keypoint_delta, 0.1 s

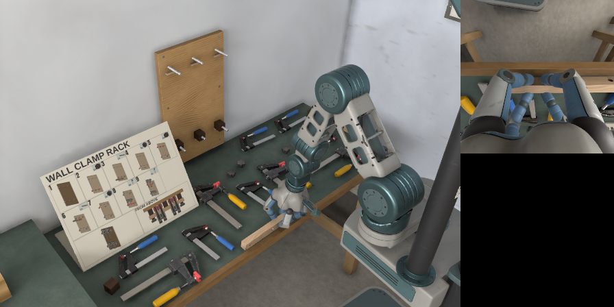R 169 1090 1082, -14 98 16, -99 -15 6, 27, tips 0 -22 156, 22 0 157, 0 24 157, -25 0 156. Base. Camera 1119, 0 61 79, 100 0 0

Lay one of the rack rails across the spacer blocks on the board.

R500499500485497501514501499t500519490i470500482m500469482r530500483
